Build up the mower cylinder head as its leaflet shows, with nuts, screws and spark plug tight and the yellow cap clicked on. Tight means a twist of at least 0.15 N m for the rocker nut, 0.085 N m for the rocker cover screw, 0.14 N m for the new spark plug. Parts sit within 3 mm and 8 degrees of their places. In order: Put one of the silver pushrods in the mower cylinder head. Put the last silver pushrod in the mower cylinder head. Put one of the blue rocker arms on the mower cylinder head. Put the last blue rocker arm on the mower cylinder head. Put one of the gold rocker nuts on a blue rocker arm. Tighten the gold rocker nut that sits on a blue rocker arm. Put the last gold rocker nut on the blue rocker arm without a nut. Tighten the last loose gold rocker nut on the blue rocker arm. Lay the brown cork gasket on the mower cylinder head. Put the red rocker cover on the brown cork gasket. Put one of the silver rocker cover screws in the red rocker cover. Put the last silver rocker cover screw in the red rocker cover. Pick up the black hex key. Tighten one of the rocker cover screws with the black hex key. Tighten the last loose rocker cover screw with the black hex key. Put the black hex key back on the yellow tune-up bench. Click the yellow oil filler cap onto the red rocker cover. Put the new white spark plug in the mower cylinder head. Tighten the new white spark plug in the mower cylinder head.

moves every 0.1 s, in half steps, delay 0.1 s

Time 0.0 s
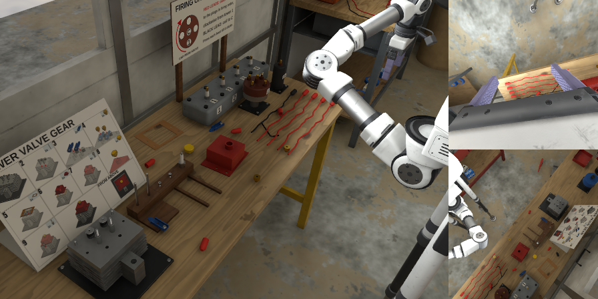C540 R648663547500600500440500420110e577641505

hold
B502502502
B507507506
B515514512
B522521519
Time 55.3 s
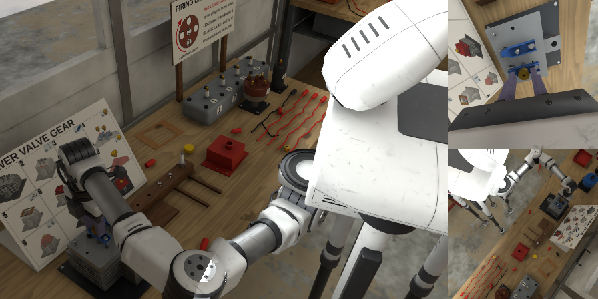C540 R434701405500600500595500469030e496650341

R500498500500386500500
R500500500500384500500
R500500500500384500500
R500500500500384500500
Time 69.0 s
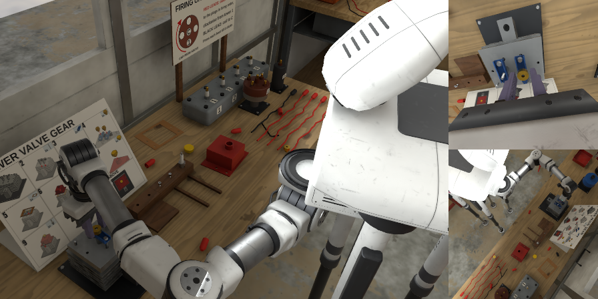C540 R434701406500600500446500416036e494658340

R500500500500500500500
R500500500500496500500
R500500500500460500500
R500502500500416500500
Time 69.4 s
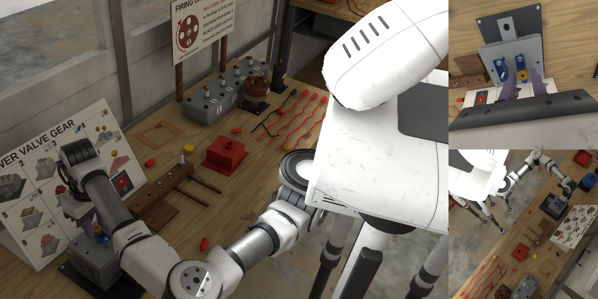C540 R434701406500600500457500410030e495658340

R500500500500392500500
R500500500500386500500
R500500500500384500500
R500500500500384500500
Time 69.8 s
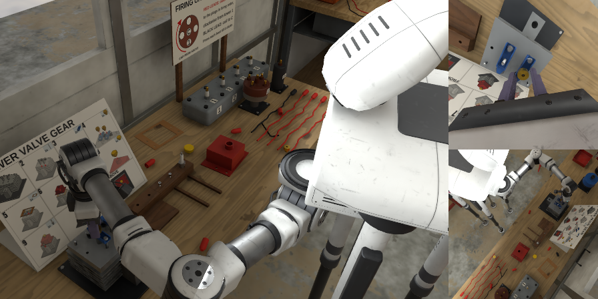C540 R434701405500600500538500408030e495653340

R500500500502384500500
R500500498502384500500
R500500498500386500500
R500500498500386500500
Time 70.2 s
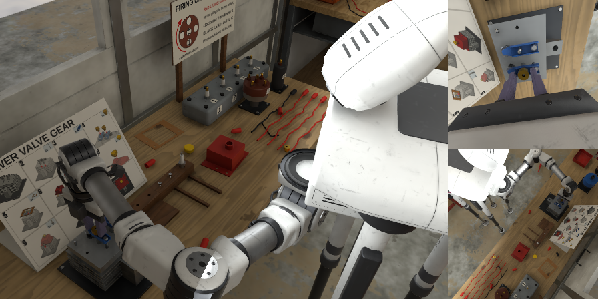C540 R434701405500600500595500469030e497648341

R500500500500384500500
R500500500500384500500
R500500500500386500500e504480506
R498500500500386500500e502494502
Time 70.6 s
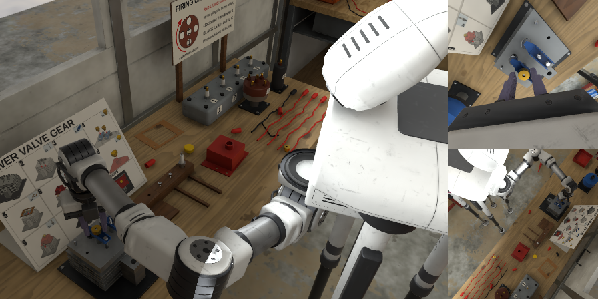C540 R434701405500600499579500561030e498643342

R498500500500384500500
R500500502500384500500e498504500
R502498500500384500500e498506498
R500500500500384500500
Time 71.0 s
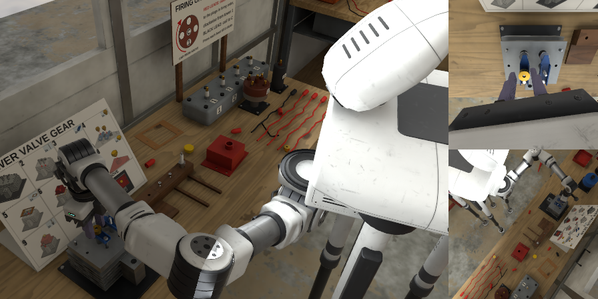C540 R434701406501600500515500599030e498643342

R500500500500386500500e500500500
R500500500500386500500e500504498
R500502500500384500500e500504498
R500500500498384500500e500500500
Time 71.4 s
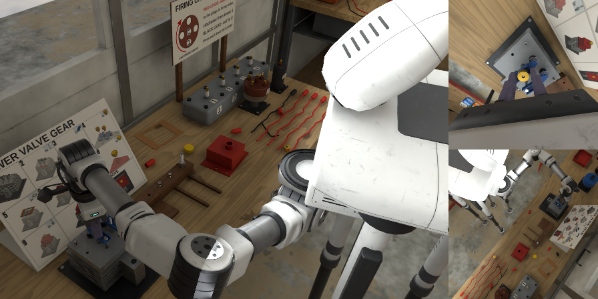C540 R434701406500600500434500576030e498642342

R502498500498386500500e502494502
R500498500500386500500e500504498
R500500500500384500500e500502498
R500502498500386500500
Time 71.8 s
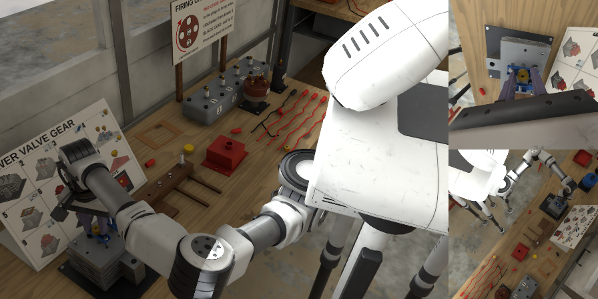C540 R434701406500600500400500499030e498642342

R500500500500424500500
R500500500500470500500
R500500500
hold
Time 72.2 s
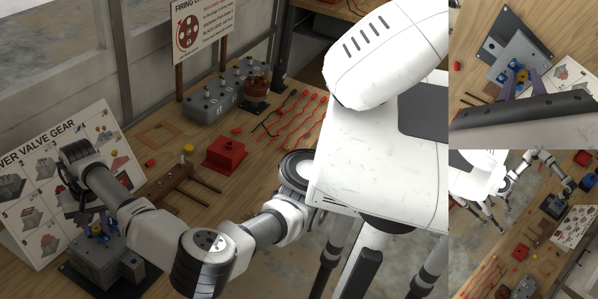C540 R434701405500600500406500465030e499639343

R500500500500500500482
hold
R500500500
hold
R498500500500504500500
